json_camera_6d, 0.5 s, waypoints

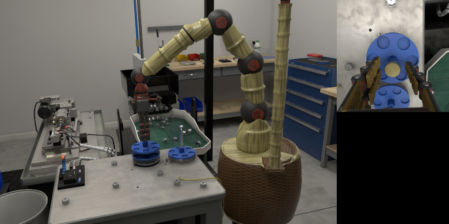R -115 104 1475, 4 95 31, -21 -29 93, 50. Base. Camera 690, -4 -95 -31
{"arm": {"position": [-0.115, 0.104, 1.475], "rotation": [-0.978, 0.102, -0.184, -0.207, -0.292, 0.934], "gripper": 0.050}, "base": [0.000, 0.000, 0.000]}

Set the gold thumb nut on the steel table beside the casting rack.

{"arm": {"position": [-0.114, 0.105, 1.474], "rotation": [-0.977, 0.106, -0.183, -0.207, -0.293, 0.933], "gripper": 0.006}, "base": [0.000, 0.000, 0.000]}
